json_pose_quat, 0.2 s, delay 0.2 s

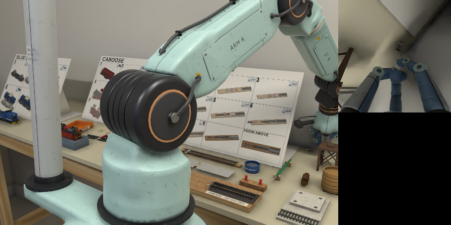R 684 -130 30, 38 8 -92, 91 14 39, 19, tips 0 19 121, 12 7 147, 18 -8 93. Base. Camera -391 -340 451, 76 59 -29, 61 -79 -2
{"arm": {"position": [0.684, -0.130, 0.030], "rotation": [0.120, 0.637, 0.745, 0.158], "gripper": 0.019, "thumb": [0.000, 0.019, 0.121], "index": [0.012, 0.007, 0.147], "middle": [0.018, -0.008, 0.093]}, "base": [0.000, 0.000, 0.000]}

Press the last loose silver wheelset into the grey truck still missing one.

{"arm": {"position": [0.679, -0.106, 0.027], "rotation": [0.103, 0.759, 0.616, 0.187], "gripper": 0.025, "thumb": [0.000, 0.028, 0.110], "index": [0.011, 0.007, 0.146], "middle": [0.017, -0.010, 0.096]}}
